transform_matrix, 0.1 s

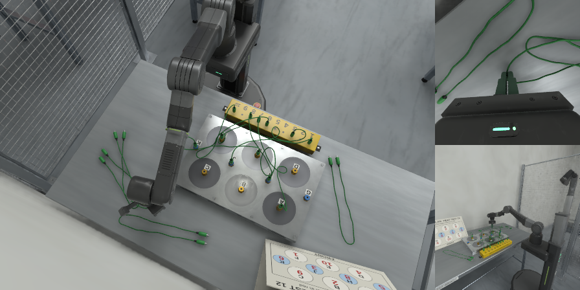R 799 102 27, 0 0 -100, -39 -92 0, 2. Base. Camera 909 418 1195, -34 -17 -93, -44 90 0
matrix: 0.922 -0.387 0.000 0.799 -0.387 -0.922 -0.001 0.102 0.000 0.001 -1.000 0.027; gripper: 0.002
base: 0.000 0.000 0.000

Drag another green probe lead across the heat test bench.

matrix: 0.922 -0.387 0.008 0.796 -0.387 -0.922 -0.001 0.089 0.008 -0.002 -1.000 0.061; gripper: 0.000
